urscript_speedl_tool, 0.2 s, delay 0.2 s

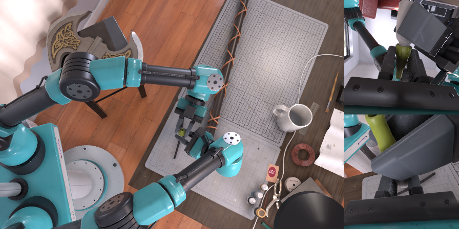R 38 952 158, -77 37 51, 55 0 83, 20. L 38 895 161, -37 38 -85, 92 0 -40, 24. Camera 1081, 0 97 24, 100 0 0

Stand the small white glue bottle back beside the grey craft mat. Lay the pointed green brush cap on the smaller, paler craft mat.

speedl(in_tool([-0.001, -0.001, 0.001, -0.91, -0.02, 0.35]), a=5) # right
rq_move(255) # right
speedl(in_tool([-0.004, -0.003, 0.002, -0.91, 0.01, -0.33]), a=5) # left
rq_move(255) # left
